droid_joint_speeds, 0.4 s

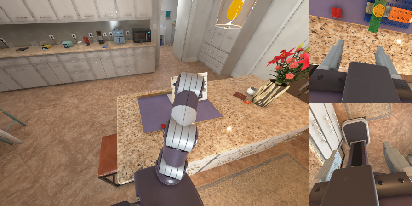R joints -15 1 6 125 0 48 15, 330 -114 1220, 0 0 -100, 0 -100 0, 94. L joints 60 14 31 93 -1 40 30, 255 526 1126, 0 3 -100, 100 -2 0, 70. Torso joints 864. Base. Head 76 45. Camera -39 81 1743, 17 69 -70, 97 -24 0

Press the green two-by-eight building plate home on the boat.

[0.00, 0.00, 0.00, 0.00, 0.00, 0.00, 0.00, 0.00, 0.01, -0.08, 0.03, 0.11, 0.04, -0.02, -0.03, 0.25, 0.000, 0.000, 0.000, 0.000, 0.00, 0.00]
